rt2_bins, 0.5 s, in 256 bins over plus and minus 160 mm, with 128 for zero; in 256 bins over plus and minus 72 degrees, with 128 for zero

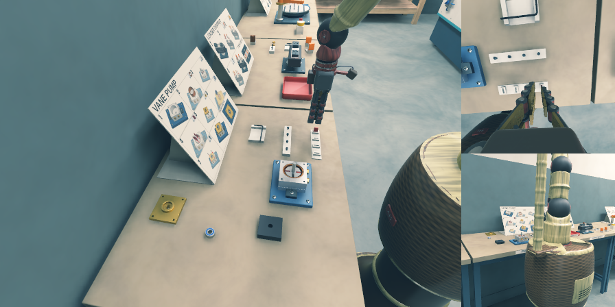R 398 -305 82, 0 1 -100, -14 -99 -1, 13. Camera 585 487 613, 11 -73 -67, -99 -11 -4

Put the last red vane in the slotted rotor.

0 126 122 115 128 128 132 230
